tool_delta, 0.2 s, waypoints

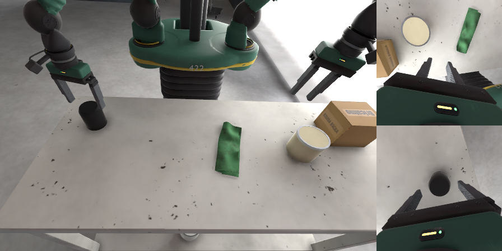R -341 417 474, 0 100 0, -97 0 24, 110. L 379 328 449, -20 98 5, -95 -21 24, 45. Base. Camera 531, 3 74 67, 100 -4 0

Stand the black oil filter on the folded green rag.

R493505526 L500500500
